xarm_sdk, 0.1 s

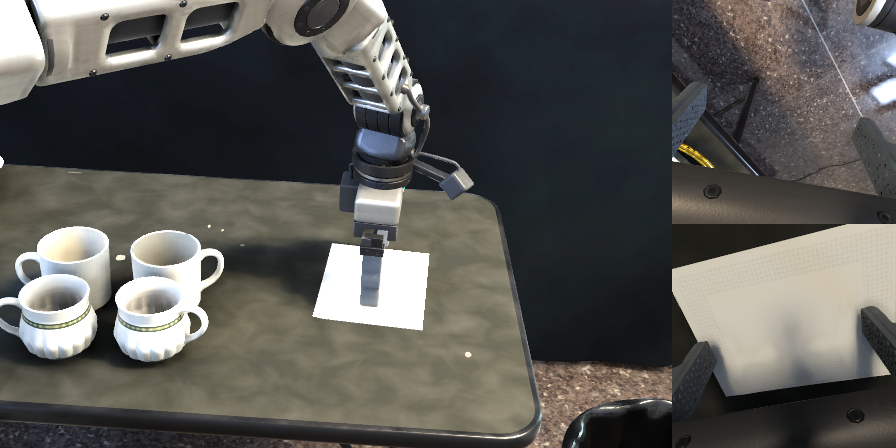R 124 -732 24, 4 -4 -100, -64 77 -5, 110. L 277 -37 127, 0 0 -100, 0 100 0, 110. Camera -499 -69 616, 62 -59 -51, -67 -74 4
right.set_servo_cartesian([124.4, -731.9, 24.4, -177.0, 0.3, -140.2])
right.set_gripper_position(850)
left.set_servo_cartesian([276.9, -37.2, 126.7, -180.0, 0.0, -180.0])
left.set_gripper_position(850)

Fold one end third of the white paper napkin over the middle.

right.set_servo_cartesian([124.5, -731.8, 14.4, -176.6, 0.0, -140.2])
left.set_servo_cartesian([277.0, -37.1, 126.7, -180.0, 0.0, -179.9])
